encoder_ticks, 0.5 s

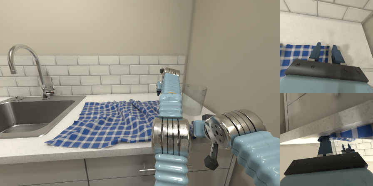R joints -62 55 38 48 -46 51 19, 244 472 931, 21 79 -58, -96 26 0, 0. L joints 31 3 -39 54 -18 55 -165, 189 819 977, 6 78 -62, 100 -9 -1, 38. Torso joints 254. Camera -21 96 1204, 9 95 -29, 100 -9 0
1337,2672,2481,2599,1520,2634,2267,0,2401,2077,1603,2662,1844,2672,172,38,254

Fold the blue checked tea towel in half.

1336,2677,2479,2594,1521,2641,2265,0,2429,2091,1603,2664,1883,2660,155,38,254
